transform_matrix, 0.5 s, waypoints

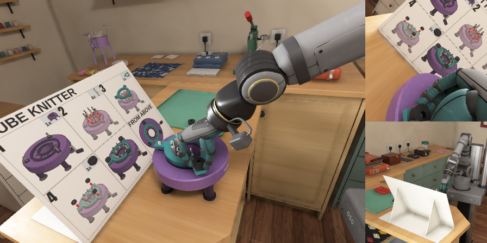R 506 -22 121, 0 0 -100, 98 -22 0, 20, tips 13 22 104, 18 54 105, 4 55 105. Base. Camera 439 299 425, 23 -82 -52, -97 -20 -11
matrix: 0.217 0.976 -0.002 0.506 0.976 -0.217 -0.003 -0.022 -0.004 -0.002 -1.000 0.121; gripper: 0.020; thumb: 0.013 0.022 0.104; index: 0.018 0.054 0.105; middle: 0.004 0.055 0.105
base: 0.000 0.000 0.000

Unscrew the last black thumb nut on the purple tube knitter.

matrix: -0.315 0.949 -0.001 0.505 0.949 0.315 0.002 -0.023 0.002 0.000 -1.000 0.120; gripper: 0.005; thumb: 0.014 0.037 0.100; index: 0.017 0.045 0.103; middle: 0.004 0.050 0.104
